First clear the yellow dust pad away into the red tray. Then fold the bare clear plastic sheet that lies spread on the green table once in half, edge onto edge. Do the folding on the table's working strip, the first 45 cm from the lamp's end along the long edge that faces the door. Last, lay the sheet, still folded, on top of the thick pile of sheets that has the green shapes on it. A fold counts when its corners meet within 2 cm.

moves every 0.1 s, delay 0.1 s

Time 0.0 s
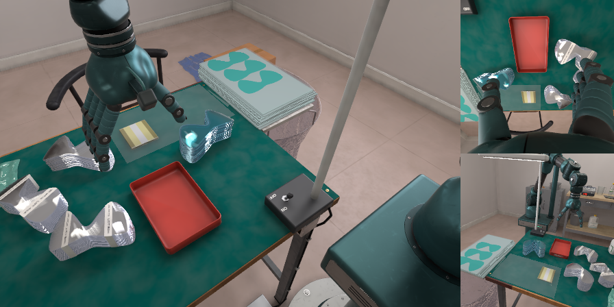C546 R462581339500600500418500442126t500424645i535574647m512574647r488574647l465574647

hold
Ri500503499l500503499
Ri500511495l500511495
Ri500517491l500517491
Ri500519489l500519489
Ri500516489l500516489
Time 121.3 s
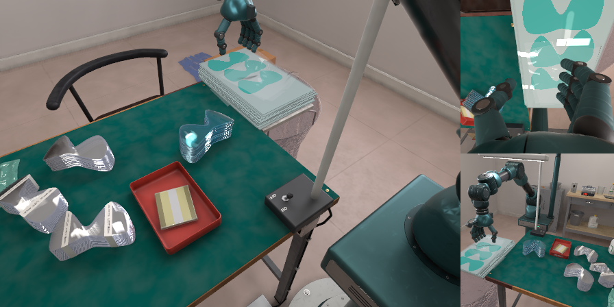C546 R504602460496600497582505557073t500454644i535544647m512545647r488544647l465544647

hold
hold
R509501497500499500500t500504500i500496500m500497499r500496500l500497499
R518503493499498500500t500505500i500495500m500496499r500495500l500496499
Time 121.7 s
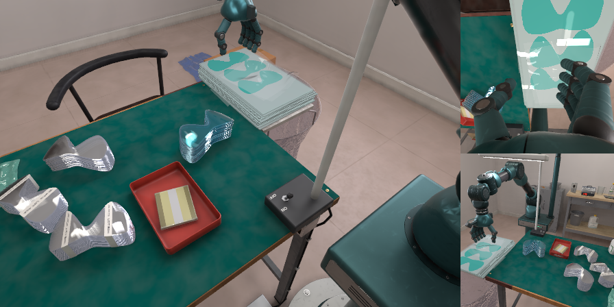C546 R505602460496600497582505557073t500454644i535544647m512545647r488544647l465544647

R528505491499497501500m500495500r500495500l500495500
R534507489499497501500t500507500m500497500r500498500l500497500
R539507487500496501500t500501500m500499500r500499500l500499500
R539508487499496501500t500504500i500498500m500498500r500498500l500498500
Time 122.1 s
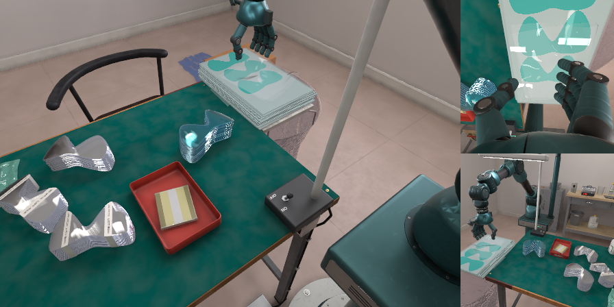C546 R517605455495600496579507561063t500459644i535539647m512540646r488540647l465540646

R537508488499497501500t500500501i500499500m500499500r500499500l500499500
R535507488499497500500
R527505491500497500500t500499500i500501500
R518504494
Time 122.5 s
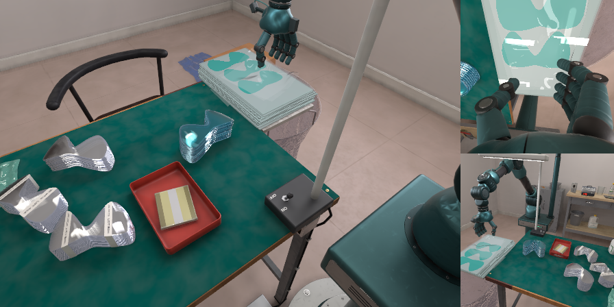C546 R532608450494600495576508565062t500459645i535538647m512539646r488539647l465539646

R509502497499499500500
hold
hold
R500500500
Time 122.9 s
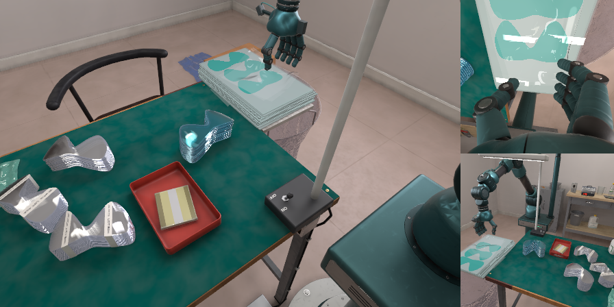C546 R536609449493600494575509566062t500459644i535539647m512539646r488539647l465539646

R500502500
R502510501501500499500
R504519501
R504522501501500499500
R503521501
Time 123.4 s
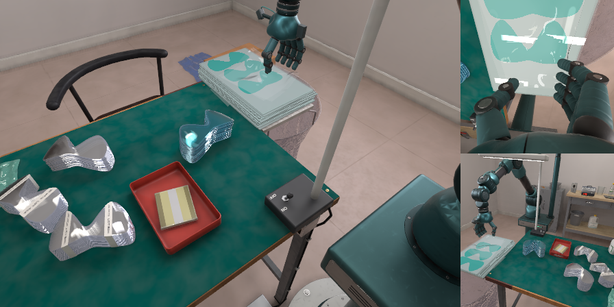C546 R537613449494600495575508566062t500459644i535539647m512539646r488539647l465539646

R501518500
R501515500
R500512500
R500511500
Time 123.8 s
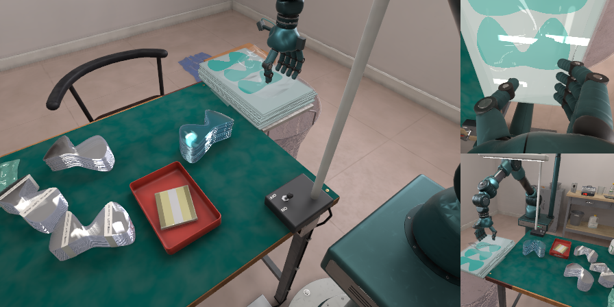C546 R537621449495600495575507566062t500459644i535539647m512539646r488539647l465539646

R500510500
R500508500
R500505500
hold
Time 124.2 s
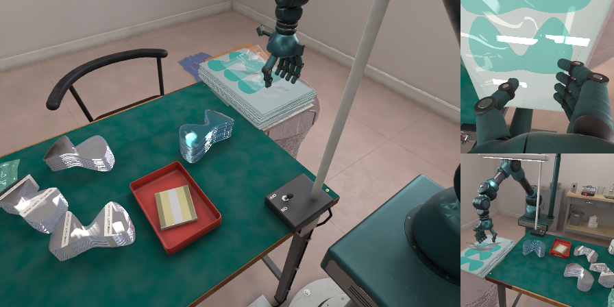C546 R537624450495600496575507566062t500459644i535539646m512539646r488538646l465539646

Rl500501500
Rr500502501
hold
Rr500503501
hold
R497503499499502501500
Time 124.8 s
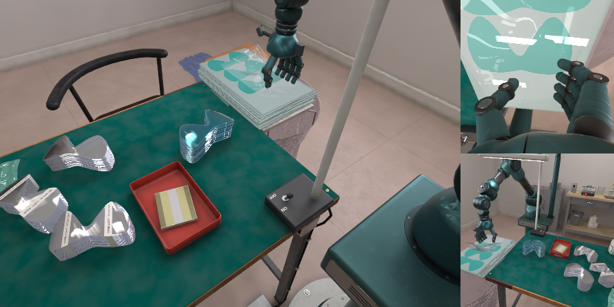C546 R537624450495600496575506566062t500459644i535539646m512539646r488538646l465539646

R495503498499503501500
R494503497499504500500r500503501
R494503498499503500500l500498500
R496503498499502501500
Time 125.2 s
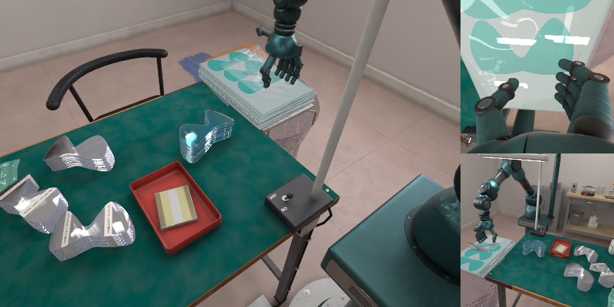C546 R536624449496600497578506563063t500459644i535541646m512539646r488541647l465541646

Ri500497500r500499500
hold
Ri500496501r500498500l500497501
Rl500496501
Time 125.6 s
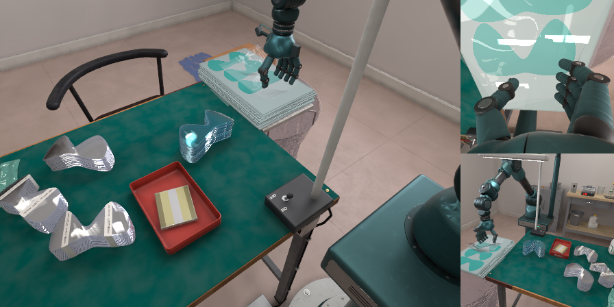C546 R535624449496600497579506561063t500459644i535541646m512539646r488541647l465541646

Rr500498500
Ri500496500r500498500
Rr500498500l500497500
Ri500496500
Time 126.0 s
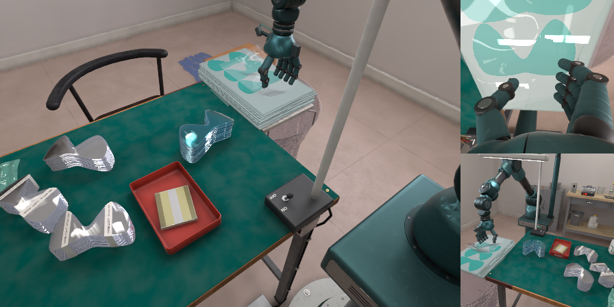C546 R535624449495600497579505561063t500459644i535540647m512539646r488540647l465539647

hold
hold
R500497499t500497500i500499500m500503500r500503500l500501500
R499490499t500495500i500503500m500505500r500506500l500504500
R497484501i500505500m500505500l500505500
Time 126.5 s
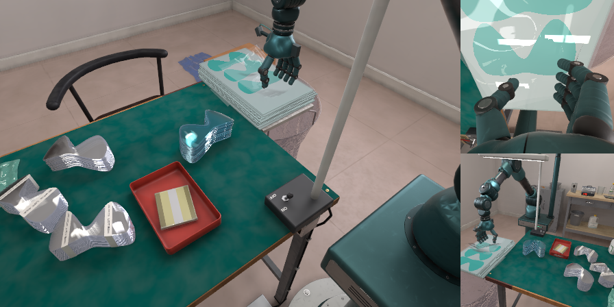C546 R535624449495600496579506561063t500458644i535538647m512539646r488539647l465538647

R493480503i500505500r500503500l500505500
R481479507500501500500
R468479511i500502500
R460479513500502499500
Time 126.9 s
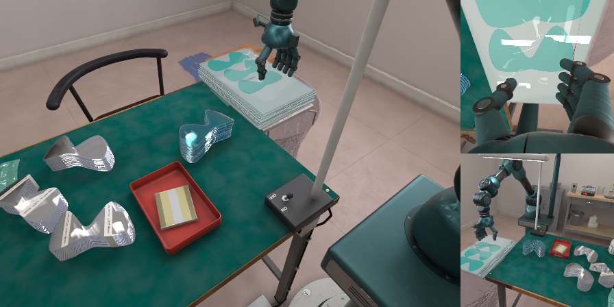C546 R531616450495600496579507561071t500455644i535543647m512544646r488544647l465544647

R458479515
R458479515501502500500
R461480514501502500500
R468483510
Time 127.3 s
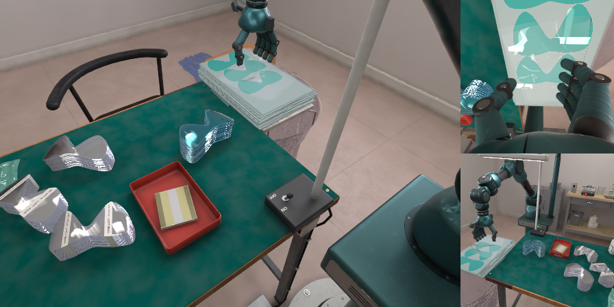C546 R515608456496600497581505559072t500454644i535544647m512544646r488544647l465544647

R478489507500501500500
R488495504
hold
hold
